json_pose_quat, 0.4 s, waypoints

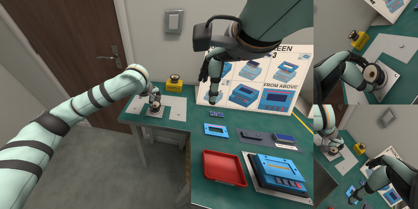R 471 -87 242, 0 0 -100, 100 0 0, 81, tips 13 -10 103, 18 89 104, 3 89 105. L 606 69 60, 2 0 -100, -95 31 -2, 53, tips 13 -6 104, 20 -72 106, 5 -72 106. Camera 236 10 390, 74 10 -67, 10 -99 -3
{"right": {"position": [0.471, -0.087, 0.242], "rotation": [0.001, -0.707, -0.707, 0.001], "gripper": 0.081, "thumb": [0.013, -0.010, 0.103], "index": [0.018, 0.089, 0.104], "middle": [0.003, 0.089, 0.105]}, "left": {"position": [0.606, 0.069, 0.060], "rotation": [0.007, -0.585, 0.811, -0.007], "gripper": 0.053, "thumb": [0.013, -0.006, 0.104], "index": [0.020, -0.072, 0.106], "middle": [0.005, -0.072, 0.106]}}

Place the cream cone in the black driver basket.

{"left": {"position": [0.606, 0.069, 0.056], "gripper": 0.050, "thumb": [0.013, -0.008, 0.104], "middle": [0.005, -0.070, 0.106]}}
